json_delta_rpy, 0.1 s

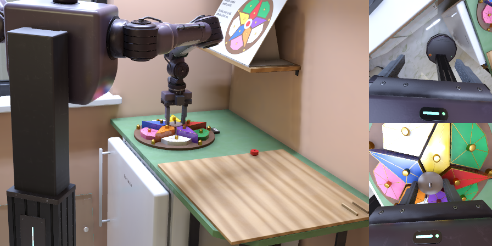R 562 -202 61, 0 0 -100, 61 -79 0, 54. L 358 218 415, 0 0 -100, 0 -100 0, 110. Base. Camera -1447 -763 755, 92 24 -32, 27 -96 5

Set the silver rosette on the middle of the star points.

{"right": {"position": {"x": 0.4, "y": 0.0, "z": 0.1}, "grip": 0.61}}
